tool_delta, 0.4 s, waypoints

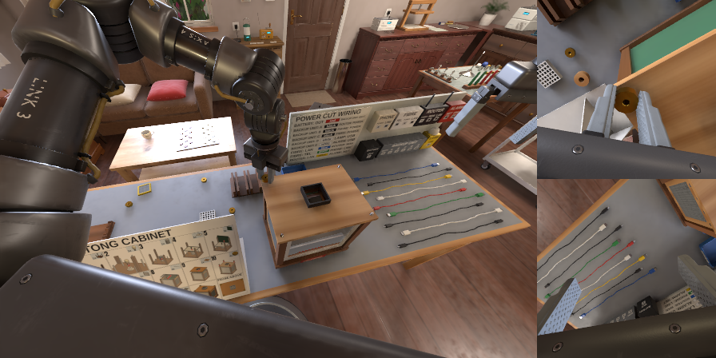R 449 223 309, 0 100 0, -98 0 21, 110. L -8 416 356, 0 100 0, 87 0 -50, 24. Base. Head 12 50. Camera 1454, 0 77 64, 100 0 0

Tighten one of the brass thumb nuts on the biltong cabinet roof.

R501501499 L499499499500500605489 B500500500
